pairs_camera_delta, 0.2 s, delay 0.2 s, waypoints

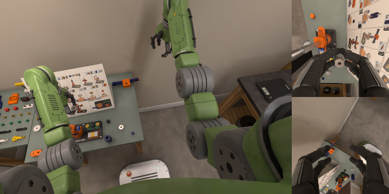R 79 -250 738, -12 38 92, 67 71 -21, 49, tips 19 -33 146, 18 32 147, -18 33 147, -18 -34 147. L -396 58 740, -2 51 86, -16 -85 50, 0, tips 19 4 146, 18 -6 146, -18 -22 146, -18 18 146. Base. Camera 856, 0 -49 -87

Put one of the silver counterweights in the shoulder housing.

R: position x=+0 y=+0 z=+0 rotation rx=-0.2 ry=+0.2 rz=-0.1 grip=+1 thumb thumb_x=+0 thumb_y=+0 thumb_z=+0 index index_x=+0 index_y=+1 index_z=+0 middle middle_x=+0 middle_y=+0 middle_z=-1 ring ring_x=+0 ring_y=-1 ring_z=+0 | L: position x=-79 y=+41 z=-6 rotation rx=+0.1 ry=-1.8 rz=-1.7 thumb thumb_x=+0 thumb_y=-14 thumb_z=-7 index index_x=+0 index_y=+20 index_z=-12 middle middle_x=+0 middle_y=+20 middle_z=-8 ring ring_x=+0 ring_y=-21 ring_z=-8 | base forward=+0 left=+0 turn_left=+0.0
